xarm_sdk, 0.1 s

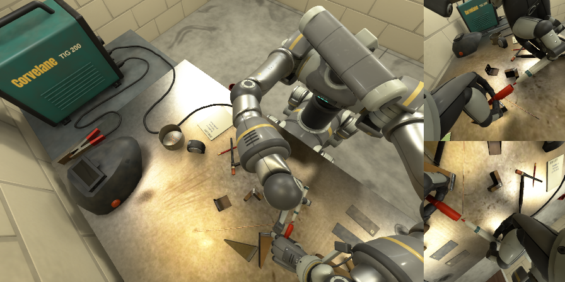R 639 149 168, -40 73 -55, -17 -65 -74, 1, tips 14 29 89, 16 46 91, 6 38 53, -9 35 47, -18 35 43. L 750 178 127, -31 -1 -95, -35 93 10, 1, tips 15 -29 90, 16 -47 91, 5 -38 53, -9 -36 47, -18 -35 42. Camera 838 55 745, -24 -35 -90, -70 70 -9
right.set_servo_cartesian([639.1, 149.0, 168.5, -126.8, 22.7, 12.9])
right.set_gripper_position(5)
right.move_thumb(14.0, 28.9, 89.3)
right.move_index(15.7, 46.2, 90.8)
right.move_middle(5.6, 37.8, 52.8)
right.move_ring(-8.7, 35.3, 47.2)
right.move_little(-18.4, 35.3, 42.9)
left.set_servo_cartesian([750.0, 177.7, 127.4, 174.1, -17.1, -157.8])
left.set_gripper_position(6)
left.move_thumb(14.8, -29.4, 89.6)
left.move_index(15.7, -46.9, 90.6)
left.move_middle(5.2, -38.1, 52.8)
left.move_ring(-8.9, -36.1, 46.6)
left.move_little(-18.3, -35.3, 42.5)

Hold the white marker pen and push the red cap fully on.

right.set_servo_cartesian([639.5, 149.0, 168.0, -126.8, 22.7, 12.9])
right.set_gripper_position(0)
right.move_thumb(16.6, 44.1, 80.7)
right.move_index(19.3, 31.3, 80.8)
right.move_middle(5.6, 37.9, 52.8)
right.move_ring(-8.9, 35.5, 47.0)
right.move_little(-18.0, 34.5, 42.9)
left.set_servo_cartesian([748.9, 177.5, 127.7, 174.1, -17.1, -157.4])
left.move_thumb(16.2, -36.7, 86.5)
left.move_index(17.2, -38.3, 85.3)
left.move_middle(5.3, -37.7, 52.8)
left.move_ring(-9.1, -36.3, 46.3)
left.move_little(-17.9, -34.8, 43.0)
